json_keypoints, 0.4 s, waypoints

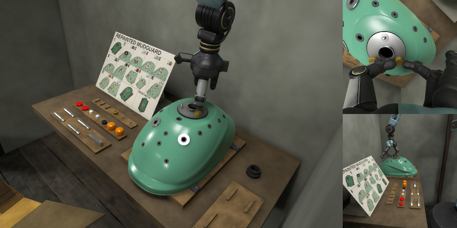R 749 -128 210, 0 0 -100, 88 47 0, 14, tips 0 -21 158, 30 117 163, 0 16 159, -30 114 166. Base. Camera 148 -490 626, 64 52 -57, 66 -74 7
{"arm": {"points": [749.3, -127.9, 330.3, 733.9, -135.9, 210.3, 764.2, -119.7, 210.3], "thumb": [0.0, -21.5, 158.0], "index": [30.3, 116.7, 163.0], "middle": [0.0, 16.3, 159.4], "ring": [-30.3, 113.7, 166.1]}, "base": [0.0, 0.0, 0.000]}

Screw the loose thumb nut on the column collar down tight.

{"arm": {"points": [749.0, -128.9, 329.1, 739.9, -124.7, 209.1, 758.4, -132.4, 209.1], "thumb": [0.0, -18.2, 156.7], "index": [30.3, 115.7, 164.0], "middle": [0.0, 13.3, 158.0], "ring": [-30.3, 119.2, 161.1]}, "base": [0.1, 0.0, 0.000]}
